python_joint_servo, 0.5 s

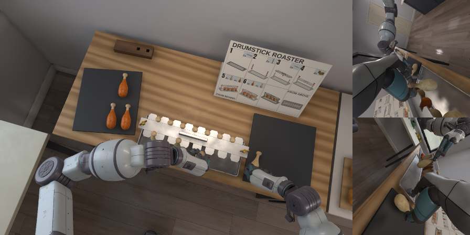R joints 39 68 -30 118 86 -49 -69, 609 -297 79, 49 -1 -87, 1 100 0, 31, tips 21 22 153, 22 94 155, 9 54 93. L joints 65 36 -50 125 65 -67 -52, 586 -44 182, 56 -19 -80, 34 94 1, 8, tips 23 -38 154, 24 -77 155, 9 -55 79. Torso joints 507. Base. Camera 418 12 1216, 27 8 -96, 28 -96 0
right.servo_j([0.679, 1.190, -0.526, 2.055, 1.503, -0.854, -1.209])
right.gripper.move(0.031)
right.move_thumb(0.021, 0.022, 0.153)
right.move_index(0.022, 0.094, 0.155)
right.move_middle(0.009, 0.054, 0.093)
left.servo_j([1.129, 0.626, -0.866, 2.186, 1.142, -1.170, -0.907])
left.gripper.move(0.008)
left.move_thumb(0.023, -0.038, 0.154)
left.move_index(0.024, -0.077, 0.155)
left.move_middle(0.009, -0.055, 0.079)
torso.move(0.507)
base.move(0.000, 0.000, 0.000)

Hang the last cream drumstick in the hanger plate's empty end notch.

right.servo_j([0.639, 1.145, -0.559, 2.053, 1.321, -0.785, -1.054])
right.move_index(0.022, 0.093, 0.155)
left.servo_j([1.147, 0.613, -0.864, 2.104, 1.177, -1.152, -0.973])
left.gripper.move(0.000)
left.move_thumb(0.022, -0.040, 0.153)
left.move_index(0.024, -0.076, 0.154)
left.move_middle(0.009, -0.055, 0.078)
